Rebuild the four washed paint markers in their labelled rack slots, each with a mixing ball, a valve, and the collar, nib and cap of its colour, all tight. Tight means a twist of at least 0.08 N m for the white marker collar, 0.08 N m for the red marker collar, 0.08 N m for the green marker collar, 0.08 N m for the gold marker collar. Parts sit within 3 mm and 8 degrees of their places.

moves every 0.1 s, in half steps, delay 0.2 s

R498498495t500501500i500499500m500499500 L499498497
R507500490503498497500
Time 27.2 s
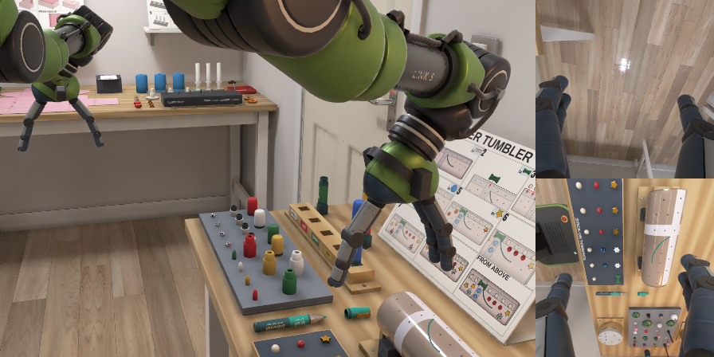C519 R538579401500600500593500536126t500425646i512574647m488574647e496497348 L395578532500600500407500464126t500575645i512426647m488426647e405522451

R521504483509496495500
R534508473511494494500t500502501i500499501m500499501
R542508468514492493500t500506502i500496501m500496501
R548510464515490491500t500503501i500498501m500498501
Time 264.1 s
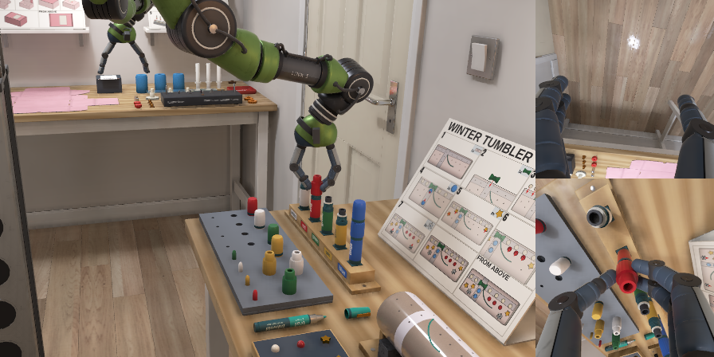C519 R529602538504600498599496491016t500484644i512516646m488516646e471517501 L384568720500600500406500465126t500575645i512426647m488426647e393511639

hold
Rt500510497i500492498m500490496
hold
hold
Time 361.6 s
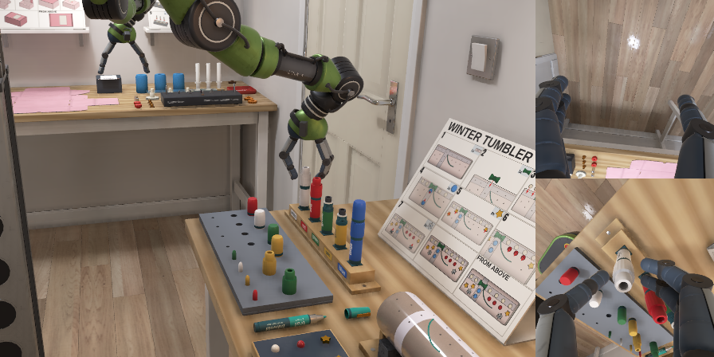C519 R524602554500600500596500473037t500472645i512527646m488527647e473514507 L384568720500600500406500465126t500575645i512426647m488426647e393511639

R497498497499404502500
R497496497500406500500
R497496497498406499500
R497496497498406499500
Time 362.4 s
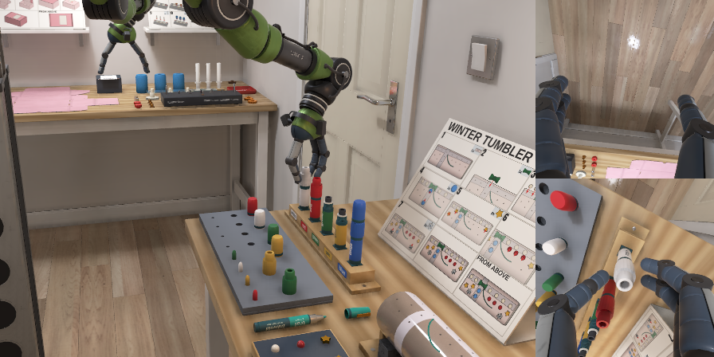C519 R525602554500600500564500576037t500472645i512527646m488527647e476507519 L384568720500600500406500465126t500575645i512426647m488426647e393511639

R497498497498406499500
R496500498500406500500
R497500497501406498500
R497498497501406498500
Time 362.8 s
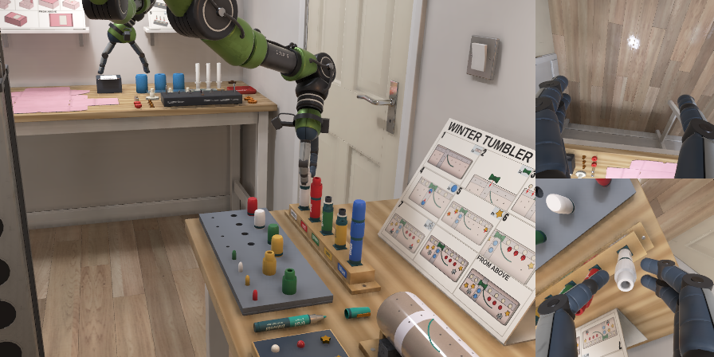C519 R525602555500600500513500599037t500472645i512527646m488527647e469512517 L384568720500600500406500465126t500575645i512426647m488426647e393511639

R497498497499406497500
R497498497498406499500
R497498497500406500500
R499498497500406500500
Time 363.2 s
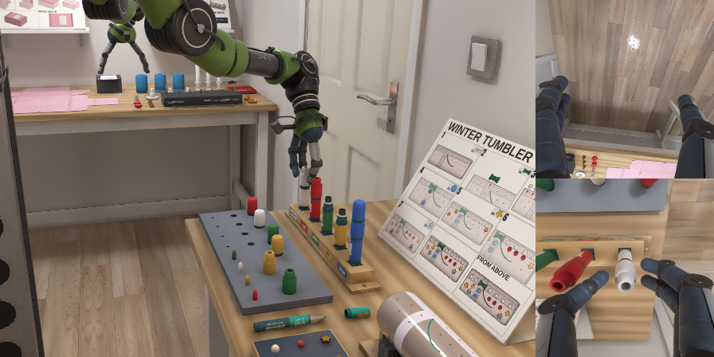C519 R524602555500600500458500591037t500472645i512527646m488527647e459519511 L384568720500600500406500465126t500575645i512426647m488426647e393511639

R499498497501406498500
R499500497501406498500
R500500496503406499500
R500498496503406499500
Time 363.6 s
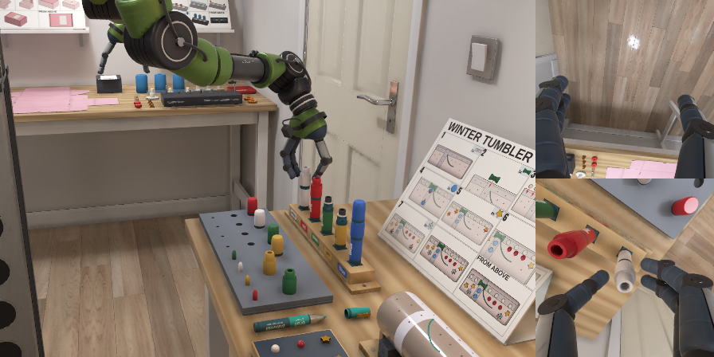C519 R524602555499600500416500554037t500472645i512527646m488527647e452524504 L384568720500600500406500465126t500575645i512426647m488426647e393511639

R500498496503406499500
R499498497501406498500
R499498497501414498500
R499498497501430498500
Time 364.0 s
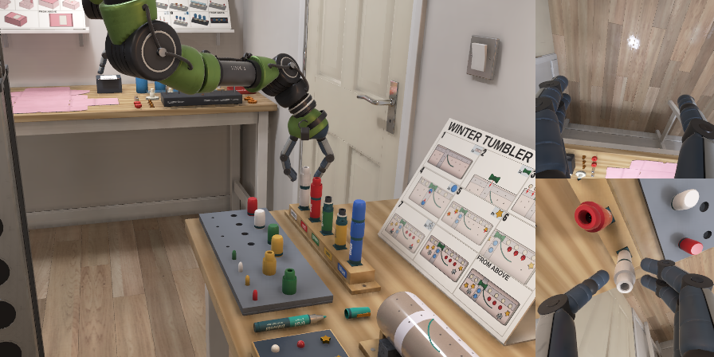C519 R524602555499600500400499500037t500472645i512527646m488527647e446527496 L384568720500600500406500465126t500575645i512426647m488426647e393511639

R501498498501452498500m500499499
R503500497500474500500t500504499i500497500m500495499
Rt500502501m500497500
Rt500503500m500497500
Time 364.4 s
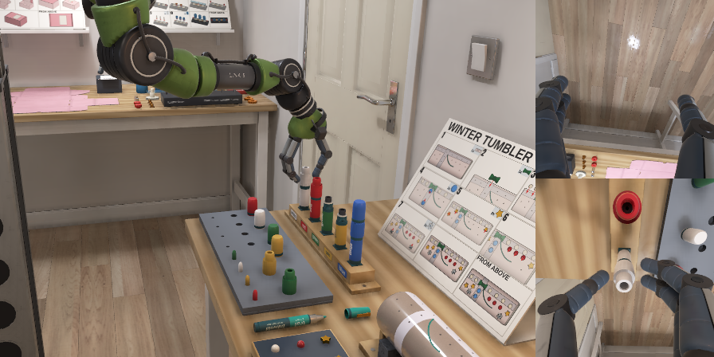C519 R524602555500600500410500457037t500472645i512527646m488527647e443528493 L384568720500600500406500465126t500575645i512426647m488426647e393511639

R499498497t500509498i500493499m500493499
Rt500503500i500499500m500498500
Rt500499501m500501501
Ri500502501m500503501
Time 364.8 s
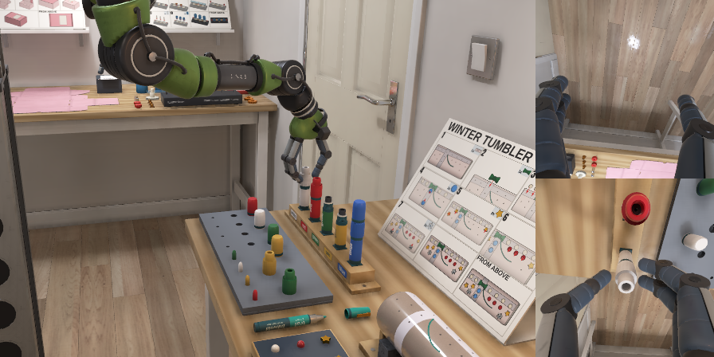C519 R525602555500600500412500453030t500476645i512524646m488522646e444528493 L384568720500600500406500465126t500575645i512426647m488426647e393511639

R498500499t500503501i500497501m500496501
R499500502m500495500
R498498504t500506500i500495500m500494500
Rt500505500i500494500m500495500
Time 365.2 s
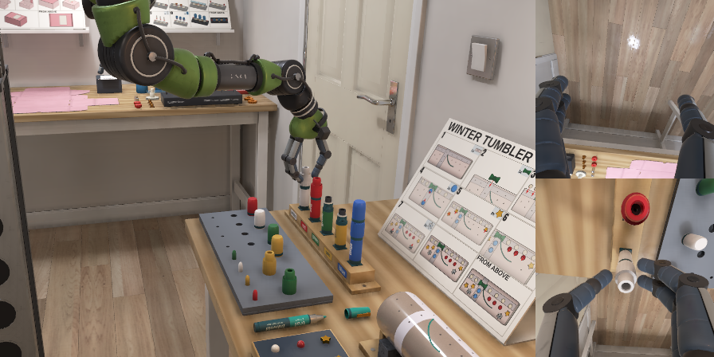C519 R524602555500600500412500453029t500476646i512523647m488522647e444528493 L384568720500600500406500465126t500575645i512426647m488426647e393511639

Rt500501500i500499500m500499500
Rt500507498i500496499m500494498
Rt500512495i500492497m500491496
Rt500513495i500491497m500490496
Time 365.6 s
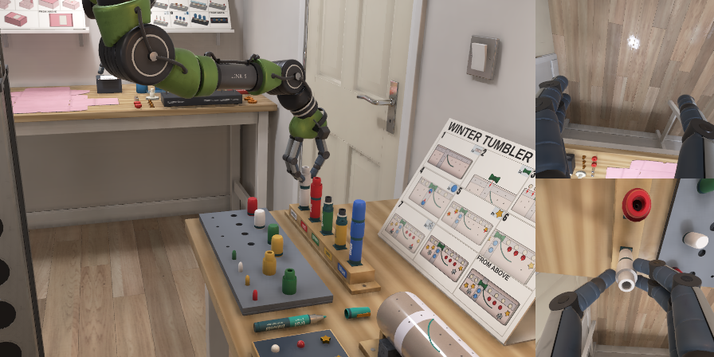C519 R524602555500600500412500453019t500482646i512518647m488517647e444528493 L384568720500600500406500465126t500575645i512426647m488426647e393511639

Rt500512495i500490497m500489496
Rt500512495
Ri500490496m500488496
Rt500513495
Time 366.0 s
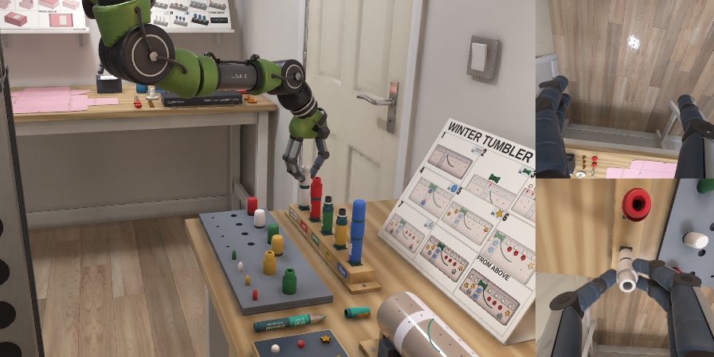C519 R524602555500600500412500453016t500484645i512517646m488516647e444528493 L384568720500600500406500465126t500575645i512426647m488426647e393511639

hold
hold
R499500497503508499500i500489497m500487496
R500500496503516499500
R500500496500528500500
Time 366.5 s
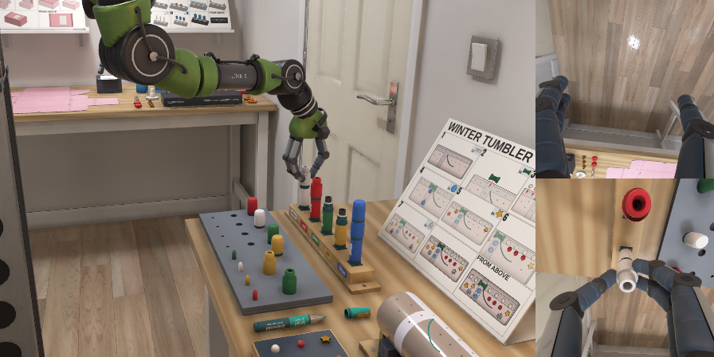C519 R524602555500600500412500453016t500484645i512517646m488516647e444528493 L384568720500600500406500465126t500575645i512426647m488426647e393511639

R499500493500538500500i500489496m500487495
R500498496500546500500
R501498494500548500500i500490496m500488495
R500498496500548500500
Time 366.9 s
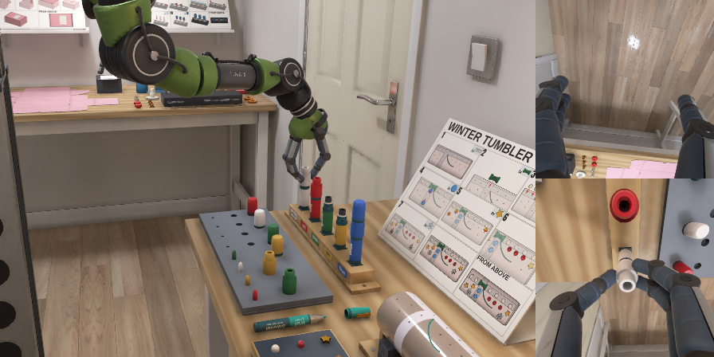C519 R524602555500600500405500469015t500484645i512517646m488516647e444528494 L384568720500600500406500465126t500575645i512426647m488426647e393511639

R500498496500548500500t500512496m500489496
R499498497499548497500
R499498497498548499500t500512495
R499500497498546499500
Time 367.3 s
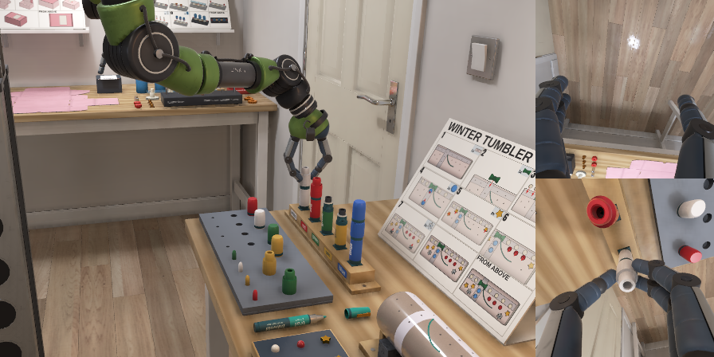C519 R525602555500600501400500498015t500484645i512517646m488516647e445527496 L384568720500600500406500465126t500575645i512426647m488426647e393511639

R499500497500546500500
R500500496500546500500
R500500496500548500500
R500500496500548500500t500514495m500488496
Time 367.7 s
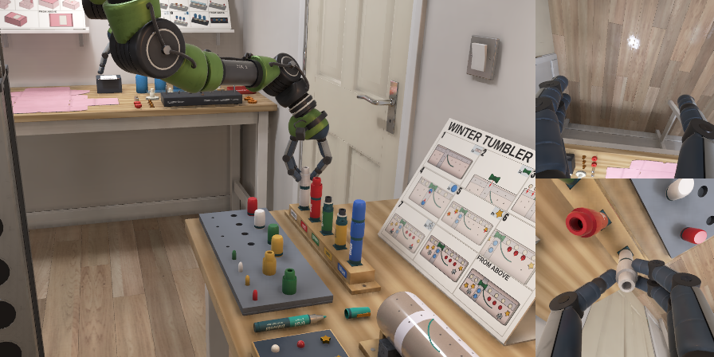C519 R525602555500600500403500526015t500484645i512517646m488516647e448526499 L384568720500600500406500465126t500575645i512426647m488426647e393511639

R498500495500548500500
R497500497500548500500i500489496
R497498497498548499500
R499498497498546499500
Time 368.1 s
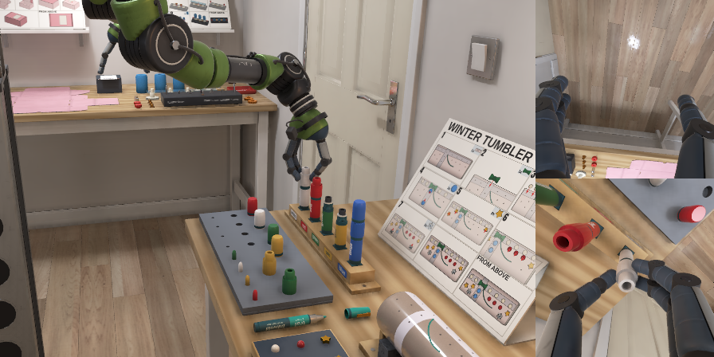C519 R525602554500600501415500552015t500484645i512517646m488516647e451525503 L384568720500600500406500465126t500575645i512426647m488426647e393511639

R498500495500546500500
R498500495500546500500
R498500495499548502500t500513495i500490497
R499498497499548502500
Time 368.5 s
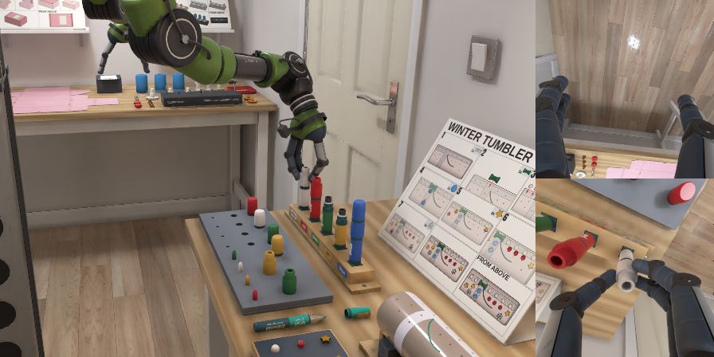C519 R525602554501600500433500574015t500484645i512517646m488516647e454522507 L384568720500600500406500465126t500575645i512426647m488426647e393511639

R499498497499548502500
R499498497500548500500
R497500497500548500500
R498500495500546500500
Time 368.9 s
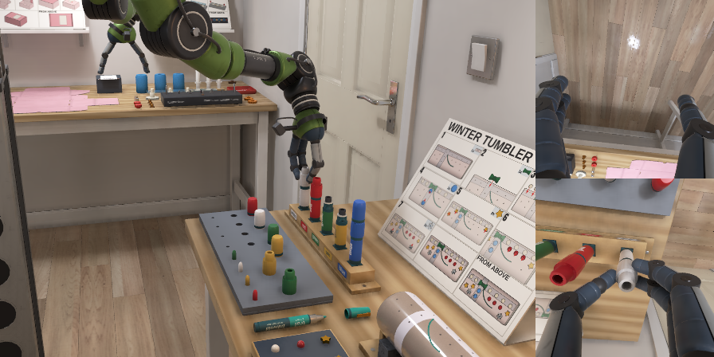C519 R525602554500600500457500590015t500484645i512517646m488516647e459520511 L384568720500600500406500465126t500575645i512426647m488426647e393511639

R498500495500546500500
R498500495500546500500
R497498497500548500500t500512496m500489496
R497498497499548502500i500491497
